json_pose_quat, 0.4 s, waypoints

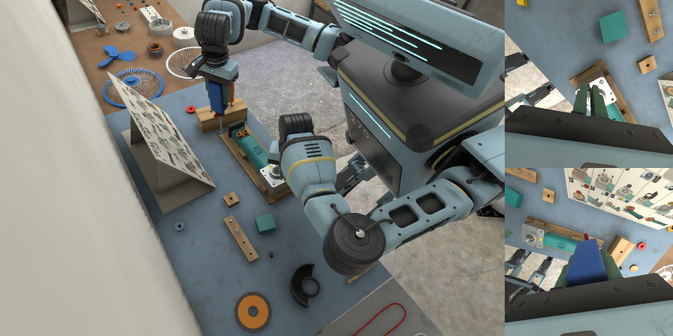R 469 -280 278, 0 0 -100, 64 -77 0, 42. L 353 -36 131, 0 0 -100, 80 -60 0, 8. Base. Camera 662 385 861, -25 -54 -81, -92 39 3
{"right": {"position": [0.469, -0.280, 0.278], "rotation": [0.000, 0.940, 0.342, 0.000], "gripper": 0.042}, "left": {"position": [0.353, -0.036, 0.131], "rotation": [0.000, 0.894, 0.448, 0.000], "gripper": 0.008}, "base": [0.000, 0.000, 0.000]}

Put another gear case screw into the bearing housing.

{"right": {"position": [0.469, -0.279, 0.279], "rotation": [0.001, 0.940, 0.342, -0.003], "gripper": 0.032}, "left": {"position": [0.318, -0.061, 0.117], "rotation": [-0.001, 0.894, 0.447, 0.002], "gripper": 0.006}}
